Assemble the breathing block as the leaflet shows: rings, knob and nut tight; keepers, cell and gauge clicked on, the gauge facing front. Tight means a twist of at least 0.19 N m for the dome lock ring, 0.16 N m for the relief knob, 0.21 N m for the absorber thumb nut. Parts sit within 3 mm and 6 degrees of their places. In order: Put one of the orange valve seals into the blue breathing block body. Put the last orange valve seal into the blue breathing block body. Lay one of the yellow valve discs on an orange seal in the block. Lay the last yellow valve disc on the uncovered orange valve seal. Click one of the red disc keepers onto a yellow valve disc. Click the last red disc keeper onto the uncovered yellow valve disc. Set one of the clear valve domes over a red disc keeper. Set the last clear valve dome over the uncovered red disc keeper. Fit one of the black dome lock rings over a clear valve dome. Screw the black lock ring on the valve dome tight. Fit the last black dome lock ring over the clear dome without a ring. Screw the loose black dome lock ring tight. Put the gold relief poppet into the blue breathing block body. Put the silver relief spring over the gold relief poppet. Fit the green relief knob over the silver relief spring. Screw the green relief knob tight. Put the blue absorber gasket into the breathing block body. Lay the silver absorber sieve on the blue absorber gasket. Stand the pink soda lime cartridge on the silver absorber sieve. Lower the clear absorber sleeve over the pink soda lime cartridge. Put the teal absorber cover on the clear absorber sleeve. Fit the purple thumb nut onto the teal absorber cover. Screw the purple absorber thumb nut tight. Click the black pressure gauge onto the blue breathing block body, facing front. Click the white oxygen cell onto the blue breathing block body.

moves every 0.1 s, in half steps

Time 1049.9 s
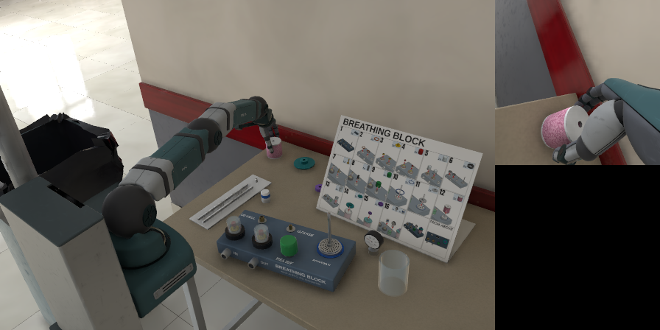C533 R499734647517598496518500598068t515505625i521587625m504589625e455659541

Rt500504500i500495500
Rt500504500i500495500m500495500
Rt500504500i500495500m500495500
Rt500504500i500495500m500495500
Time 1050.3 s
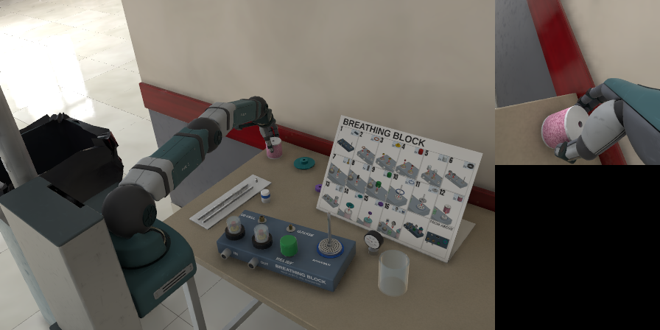C533 R499733647517598497518500598057t515510625i521582625m504583625e455659541

Rt500504500i500495500m500495500
Rt500504500i500495500m500495500
Rt500499500i501500500m500495500
Ri500501500m500498500
Rt500505500i500497500
Rt500512499i500493499m500498499
Rt501516499i500491499m500497499
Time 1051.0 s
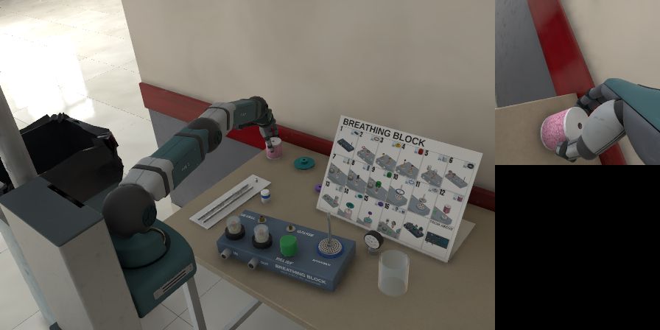C533 R499733647517598496518500598051t515512625i521578625m504578625e455659541

hold
Rt501515498i499491499m500495499
Rm500494499
R500496500
R500492500
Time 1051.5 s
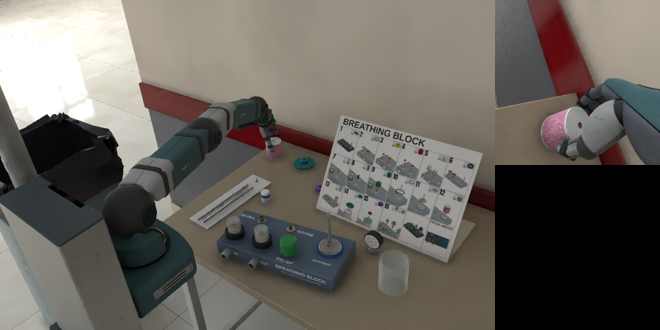C533 R499733647517598496518500598050t516513624i521578625m504578625e455659541

R500486500
R500480500
R500474500
R500472500
